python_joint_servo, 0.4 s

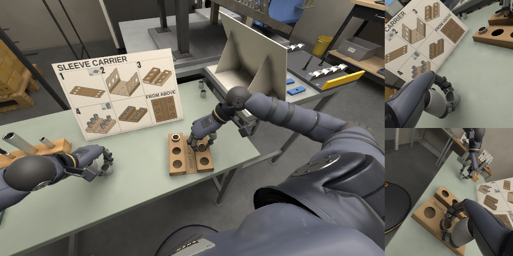R joints 16 66 -24 126 88 -68 -34, 377 -221 43, 0 0 -100, 25 97 0, 30, tips 16 25 123, 24 71 125, 6 70 125, -10 42 57, -22 41 51. L joints 69 53 -85 125 48 -59 44, 465 116 38, 0 -1 -100, -82 57 -1, 23, tips 15 -28 124, 24 -65 126, 6 -66 125, -10 -40 62, -21 -39 56. Torso joints 677. Base. Camera 117 -37 534, 56 -30 -77, -48 -88 0
right.servo_j([0.287, 1.144, -0.412, 2.208, 1.532, -1.190, -0.601])
right.gripper.move(0.030)
right.move_thumb(0.016, 0.025, 0.123)
right.move_index(0.024, 0.071, 0.125)
right.move_middle(0.006, 0.070, 0.125)
right.move_ring(-0.010, 0.042, 0.057)
right.move_little(-0.022, 0.041, 0.051)
left.servo_j([1.204, 0.923, -1.483, 2.174, 0.837, -1.022, 0.776])
left.gripper.move(0.023)
left.move_thumb(0.015, -0.028, 0.124)
left.move_index(0.024, -0.065, 0.126)
left.move_middle(0.006, -0.066, 0.125)
left.move_ring(-0.010, -0.040, 0.062)
left.move_little(-0.021, -0.039, 0.056)
torso.move(0.677)
base.move(0.000, 0.000, 0.000)

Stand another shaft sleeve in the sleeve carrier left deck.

right.servo_j([0.332, 1.158, -0.390, 2.220, 1.572, -1.227, -0.567])
right.gripper.move(0.045)
right.move_thumb(0.015, 0.016, 0.124)
right.move_index(0.024, 0.079, 0.125)
right.move_middle(0.006, 0.078, 0.125)
right.move_ring(-0.010, 0.042, 0.063)
right.move_little(-0.022, 0.040, 0.057)
left.servo_j([1.208, 0.924, -1.480, 2.177, 0.842, -1.025, 0.775])
left.gripper.move(0.008)
left.move_thumb(0.017, -0.045, 0.119)
left.move_index(0.022, -0.055, 0.123)
left.move_middle(0.006, -0.058, 0.122)
left.move_ring(-0.010, -0.040, 0.058)
left.move_little(-0.021, -0.039, 0.054)
